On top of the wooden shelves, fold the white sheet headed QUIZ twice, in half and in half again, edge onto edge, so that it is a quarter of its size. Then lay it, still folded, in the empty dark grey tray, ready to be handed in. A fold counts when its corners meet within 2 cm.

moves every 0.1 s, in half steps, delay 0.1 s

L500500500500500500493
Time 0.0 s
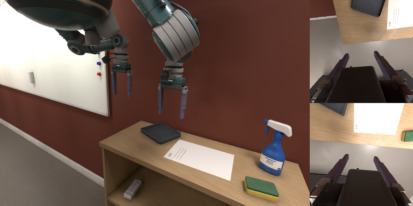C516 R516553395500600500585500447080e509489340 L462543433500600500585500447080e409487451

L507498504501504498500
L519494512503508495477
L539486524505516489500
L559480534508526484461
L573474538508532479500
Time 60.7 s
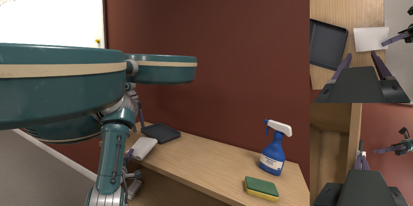C516 R475611425520499598499400500002e473580321 L483592446521597487449500414062e419532466

L563526433504500505500
L555542445
L541550464
L529554480
L524554484
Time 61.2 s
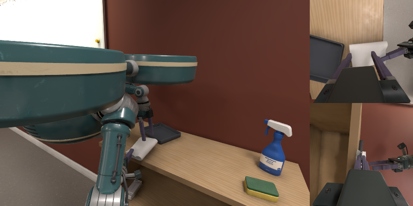C516 R475611425520499598499400500002e473580321 L494599435516598490449500414062e432536456

L523548486
L523542486
L520534487
L515528491
L511520493
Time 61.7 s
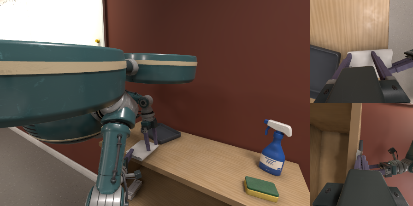C516 R475611425520499598499400500002e473580321 L500610431516598490449500414062e437543450

L508514495
L505506496
hold
L503500499
hold
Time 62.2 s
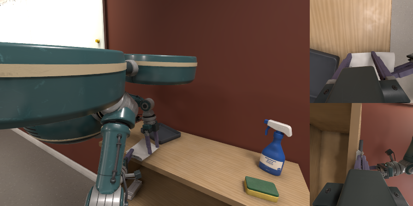C516 R475611425521499598499400500002e473580321 L502613430517598490449500414062e438544448

hold
L501488498
L501480498
L505484496499502497500
L506496494498504496500
L506510494
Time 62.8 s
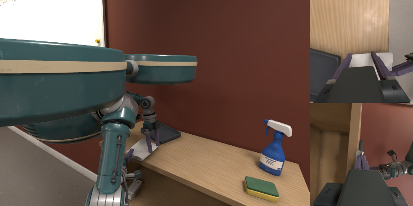C516 R475611425520499598499400500002e473580321 L503610429518598489448500415062e438543448

L502520497
L500526500
L500526500
L498520499
L498512499
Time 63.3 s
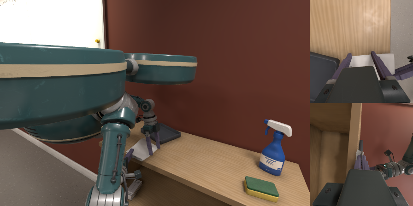C516 R475611425521499598499400500002e473580321 L503614429518598489447500415062e438545447

L498494499
L498476496
L490472482e495478511
L481480470e494480513
L482506472
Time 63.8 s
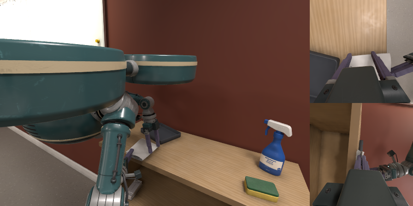C516 R475610425520499598499400500002e473580321 L502610427518598489447500415062e438543448

L489524484
L494532494
L498530499
L498520499
L498512499
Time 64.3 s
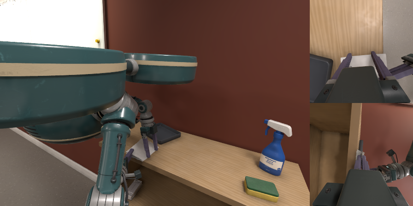C516 R475611425521499598499400500002e473580321 L500614424518598489447500415062e437544449

L498494499
L498474496
L487470480
L477480465
L477504465
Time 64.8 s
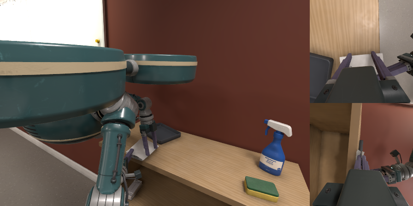C516 R475610425520499598499400500002e473580321 L498610422518598489447500415062e437543450

L486524477
L493534489
L496532495
L498522499
hold
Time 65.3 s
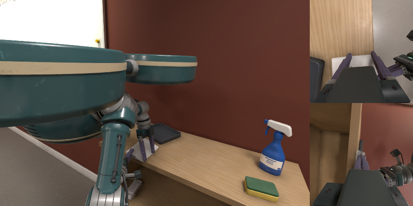C516 R475611425521499598499400500002e473580321 L496614418519598489447500415062e437545450

L498516499
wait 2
L498494499e502488501
L498474499500498500497
L499464506500490500508
L500466514500478500506
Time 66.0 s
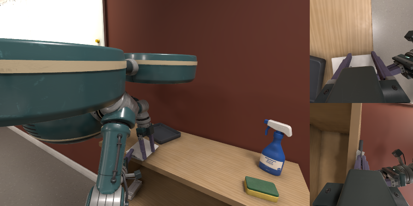C516 R475610425520499598499400499002e473580321 L496610418519598489449500414062e437541451

L499472521500468500500
L500474523501464498500
L499474525501462498500
L500474526498460499500
L501478524498460499500
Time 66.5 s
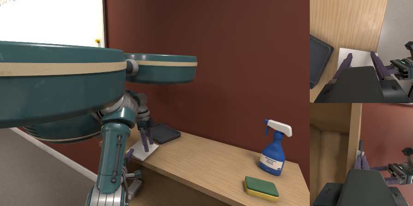C516 R475610425520499598499400500002e473580321 L496603423522597495477501403058e435537453

L500482526500460500496
L499486525501462498500
L500488526501462498500
L500492526501460498500e498486503
L500496526500460500500
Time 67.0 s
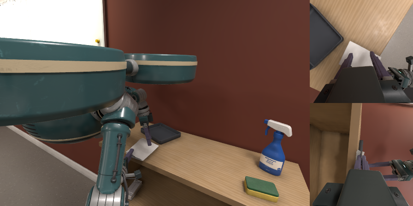C516 R475610425520499598499400500002e473580321 L496600429523597502507501400054e434535455

L500500526500460500500
L498502527500460500500
L499502525501460498500
L499502528501460498500
L500504526501462498500
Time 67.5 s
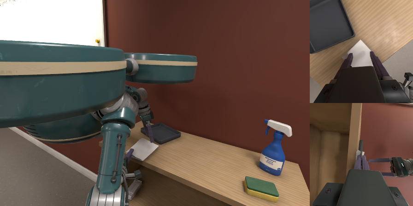C516 R475610425520499598499400500002e473580321 L496599436522597510540501408054e434534454

L499504525499462497500
L500504523499462497500
L499506525500460500500
L500510523500462500500
L501518522500464500500
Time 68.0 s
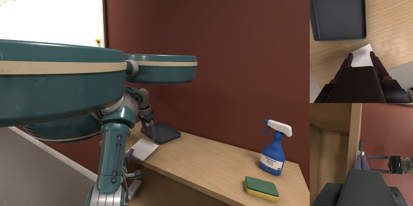C516 R475611425520499598499400500002e473580321 L496601442518597518570500428054e435535453

L500536514501478498500
L499552506e503520495
L497554501500498500500
L500546500
L500538500
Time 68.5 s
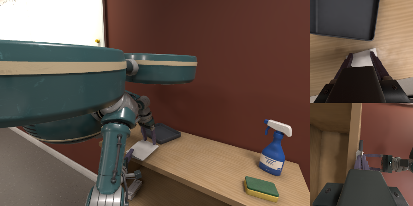C516 R475611425520499598499400500002e473580321 L496611444516597520577500436054e436540452

L500530500
L498520499500500500497
hold
hold
L498516499500502500496
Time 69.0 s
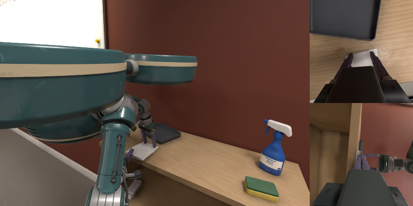C516 R475611425521499598499400500002e473580321 L496614444517597520577500436053e436542451

L498516499500502500490
hold
L498516499500500500507
hold
hold
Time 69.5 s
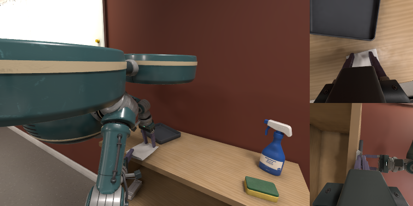C516 R475611425521499598499400500002e473580321 L497614444517597520576500436046e436542451

hold
hold
R497500498 L497514501
R498494496 L497510498
R494492491 L494510494
R490492486500500500510 L490510486
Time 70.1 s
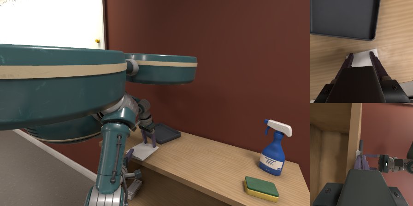C516 R475610425520500598500400500002e473579320 L497614444517597520576500435052e436542451

R485496479502500501505 L486510482
R483498475502500501514 L483510478
R484500476 L485510479
R488500481 L485510479
R493500489
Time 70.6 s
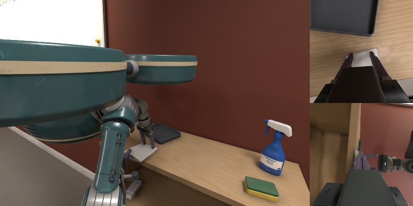C516 R472609420521500598500400500004e472577318 L494614441517596520576500436052e435542452

R495500490500500500518
R494500482
R491500469500500500515
R488502450
R486502439499500502510
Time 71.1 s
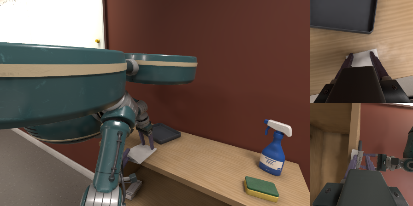C516 R471609417521500598499400500030e473575316 L494614440517596520576500436052e435542452

R487502440e517474480
R488500450501500503500
R493502470504502509500
R494502487505504522506
R495502497509508539500
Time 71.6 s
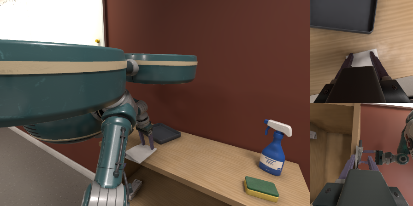C516 R468609405521500598502400500040e475570312 L494614440517596520576500436052e435542452

R497502498511510554504
R497502498515512563500
R497502498518512565500
R495504497521514565500
R495504497521514565500
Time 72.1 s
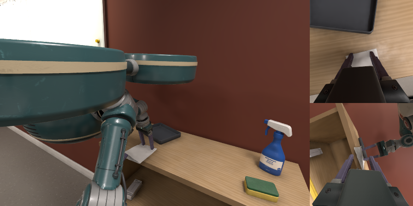C516 R468610405530500596548413485050e473572314 L494614440517596520576500436052e435542452

R497504498522514563500
R497502498524512564500
R497502498527512564500e498516515
R497502498528512562500
R497504498528514562500
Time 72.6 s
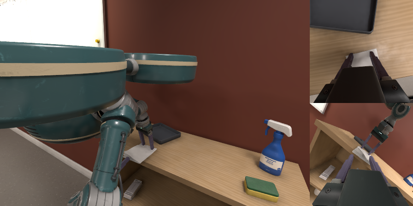C516 R467610404539500592579450466050e471575316 L494614440517596520576500436052e435542452

R498504499529514560500
R498504499531512559500
R497502501531512559500
R497502501534512559500
R499502502535514557500
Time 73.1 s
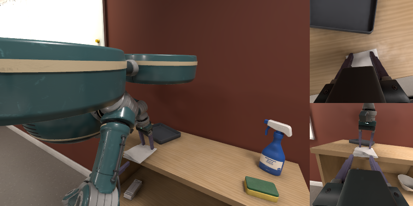C516 R467611405550499586586510450050e468579321 L494614440517596520576500436052e435542452

R499504502535512557500
R499504502537512558500
R499504502538512556500e492516521
R499502502539514555500
R499502502542514554500
